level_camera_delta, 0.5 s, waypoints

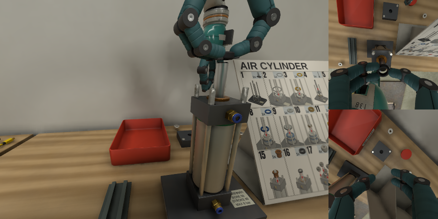R 129 40 369, 0 100 0, 65 -1 76, 34, tips 0 -26 145, 12 25 147, -12 25 146. L 80 -14 183, 7 100 3, 98 -8 17, 17, tips 0 19 129, 12 -15 131, -12 -15 130. Base. Head -9 17. Camera 241, 0 30 96, 100 0 0

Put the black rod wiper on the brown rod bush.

R500500500500501500501t500499500i500500500m500500500 L500505500500500500485t500495498i500505497m500503499 B500500500 E500500
